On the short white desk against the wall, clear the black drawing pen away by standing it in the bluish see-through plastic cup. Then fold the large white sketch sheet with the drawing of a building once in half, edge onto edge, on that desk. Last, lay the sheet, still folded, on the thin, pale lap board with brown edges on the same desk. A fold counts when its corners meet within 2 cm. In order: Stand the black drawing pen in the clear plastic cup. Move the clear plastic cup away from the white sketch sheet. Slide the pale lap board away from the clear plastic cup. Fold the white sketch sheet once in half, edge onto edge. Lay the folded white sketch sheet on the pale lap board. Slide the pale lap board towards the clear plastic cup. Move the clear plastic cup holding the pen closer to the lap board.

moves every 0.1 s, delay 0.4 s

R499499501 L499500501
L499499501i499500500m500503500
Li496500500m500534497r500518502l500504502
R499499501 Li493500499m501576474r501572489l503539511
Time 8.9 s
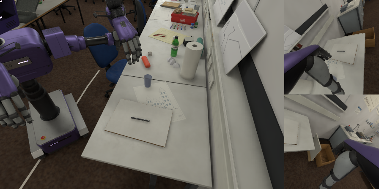C547 R344665381500600500553500415168t526482716i537682718m507683719r478684713l451681680e237636344 L466663500500600500447500585168t526518716i537318718m507317719r478316713l451319680e440684602

Li492500499m503591433r503601448l510592492
Li494499499m503561428r504581408l513602442
Lm503523453r504534429l508560422
Li499500500m501505483l502513443
Lm500501490l500499480
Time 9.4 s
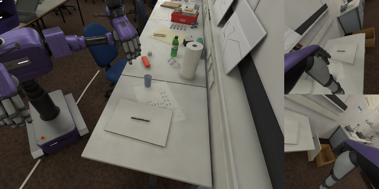C547 R344665381500600500553500415168t526482716i537682718m507683719r478684713l451681680e237636344 L466663500500600500447500585142t526519716i531318718m508383701r478374707l453350690e440683602

Lm500500492r500500496l501500496
Ll501500497
Lr500500496
L500501499500501500500t500495501i500513502r500498496l500498496
L503506492500503500500t500488501i500519502
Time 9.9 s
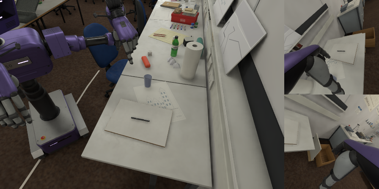C547 R344665381500600500553500415168t526482716i537682718m507683719r478684713l451681680e237636344 L466663500500600500447500585122t526519716i526317717m511424632r483431622l463434609e440684602

L507512482500507500500t500488501i500516501r500499498l500499499
L513517470499511500500t500487500i500512500
L518521462499513500500t500487500i500512500
L519524459498513500500t500487500i500512500
L517524458496513499500t500487500i500512500
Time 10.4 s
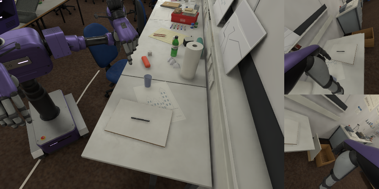C547 R344665381500600500553500415168t526482716i537682718m507683719r478684713l451681680e237636344 L467666496500600501451499587101t527507718i526336719m511424630r483430616l463432604e440683602

L517524459495513498500t500488500i500512500
L517523462494512498500t500489500i500512500
L515520467493509498500t500489500i500512500
L514517472492507498500t500489500i500512494
L514516475492506498500t499490500i500512487
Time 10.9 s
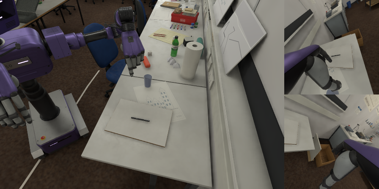C547 R344665381500600500553500415168t526482716i537682718m507683719r478684713l451681680e237636344 L477678474498600506478494597070t527486718i527356719m511424630r483430616l463432604e440659604

L513516475493506498500t500490498i502512480
L512516474494507498500t500490492i502510486
L511516474495507498500t501490486i502510494
L511516473495506498500t501492485i501508499
L512518473495506498500t502489486
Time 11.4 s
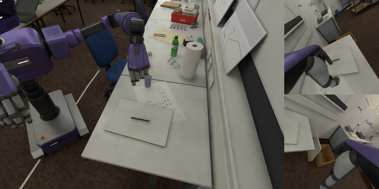C547 R344665381500600500553500415168t526482716i537682718m507683719r478684713l451681680e237636344 L485688457498600504496496600041t526469717i528379704m511424630r483430616l463432604e440636597

L512518472495506498500t501490492
L513520471496506499500t501492497
L513522470497506499500t501495500
L513525469497505498500t499506503
L513528468496504498500t500501500i501508497m500500497r500500497l501500498
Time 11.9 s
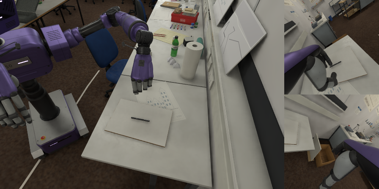C547 R344665381500600500553500415168t526482716i537682718m507683719r478684713l451681680e237636344 L491698442499600503512498599018t529451696i530389698m511424630r483430616l463432604e443627580

L513530468496502498500t500496499i500501500m500500501r499500500l501500500
L512531469497501498500t501494498r500500501
L511531471m500499502
L511530473
L509526477
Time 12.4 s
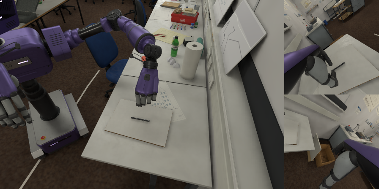C547 R344665381500600500553500415168t526482716i537682718m507683719r478684713l451681680e237636343 L499712425498600502523499597014t529449696i530393697m511425628r483430614l463432603e448627557

L505521483
L501512489
hold
hold
L499499501
